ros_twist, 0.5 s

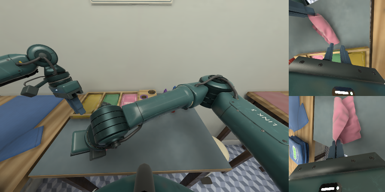R 268 179 64, 17 54 -83, 43 -79 -43, 2. L 390 262 112, -15 -20 -97, 41 88 -25, 22. Base. Head 0 37. Camera 116 0 394, 80 0 -60, 0 -100 0

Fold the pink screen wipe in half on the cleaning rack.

right_twist: {linear: {x: -0.046, y: 0.009, z: -0.020}, angular: {x: -0.23, y: 0.07, z: -0.10}}
right_gripper: {position: 0.000}
left_twist: {linear: {x: 0.000, y: 0.000, z: 0.001}, angular: {x: 0.00, y: 0.00, z: 0.00}}
left_gripper: {position: 0.022}
cmd_vel: {linear: {x: 0.000, y: 0.000}, angular: {z: 0.000}}
head: {pan: 0.00, tilt: 0.00}
